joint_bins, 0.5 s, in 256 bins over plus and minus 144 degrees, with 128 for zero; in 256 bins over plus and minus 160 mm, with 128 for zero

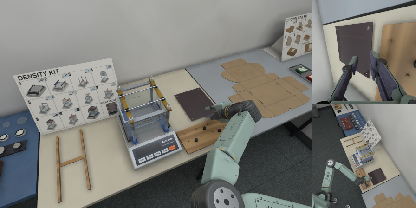R joints -25 102 88 129 117 68 18, 629 -345 883, 48 -42 -77, -59 50 -64, 30. Torso joints 606. Base. Camera 663 240 1542, 27 -59 -76, -90 -44 1

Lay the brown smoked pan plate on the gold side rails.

128 126 132 130 137 127 125 38 128 128 128 128
